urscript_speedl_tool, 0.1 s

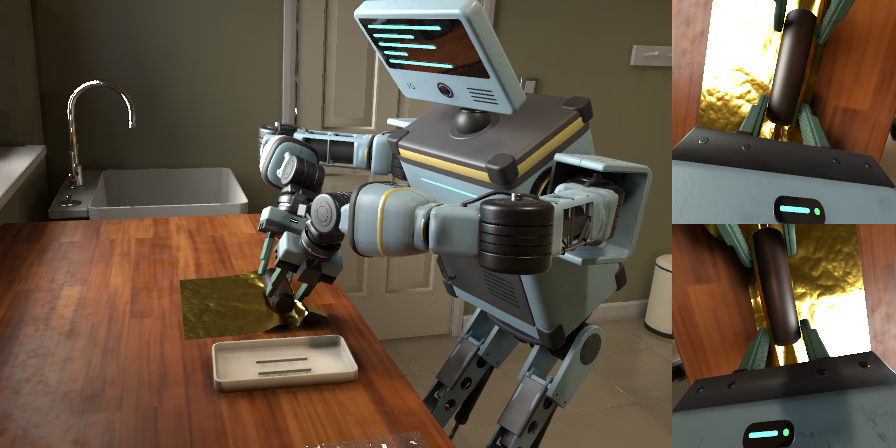R -101 460 1181, -21 84 -50, -90 -37 -24, 44. L -75 460 1079, -43 84 32, 90 37 24, 44. Camera 495, 1 29 96, 100 -4 0

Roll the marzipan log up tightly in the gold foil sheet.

speedl(in_tool([-0.004, 0.005, 0.003, 0.57, -0.02, 0.26]), a=5) # right
rq_move(159) # right
speedl(in_tool([0.003, -0.010, 0.003, -0.57, -0.03, -0.26]), a=5) # left
rq_move(159) # left
